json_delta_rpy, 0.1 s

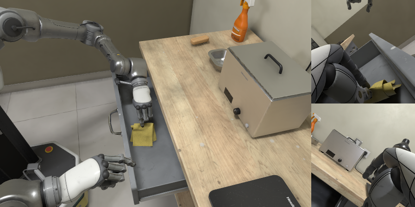R 690 67 957, 38 55 -74, 43 61 67, 43, tips 12 10 134, 16 91 136, 7 48 80, -11 43 71. L 570 336 793, 31 -31 -90, -64 63 -44, 0, tips 16 -37 134, 19 -51 134, 7 -49 68, -11 -47 60. Camera 906 -113 1494, -36 59 -72, 85 52 0

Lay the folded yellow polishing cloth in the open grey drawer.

{"left": {"position": {"x": -9.0, "y": 9.3, "z": -7.7}, "rotation": {"roll": 1.5, "pitch": 1.4, "yaw": 0.1}}}
